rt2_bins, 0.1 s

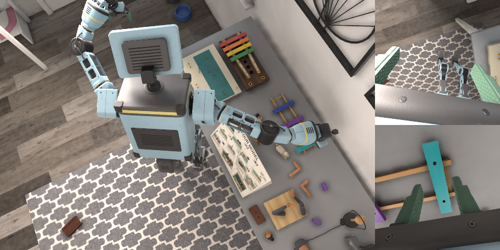R -31 -851 72, 0 0 -100, -86 -51 0, 45. L 544 286 408, 0 0 -100, 0 -100 0, 110. Base. Camera -532 -401 1926, 29 15 -95, 9 -99 -12

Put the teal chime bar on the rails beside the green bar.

0 126 131 121 128 128 128 150 128 128 128 128 128 128 0 128 128 128
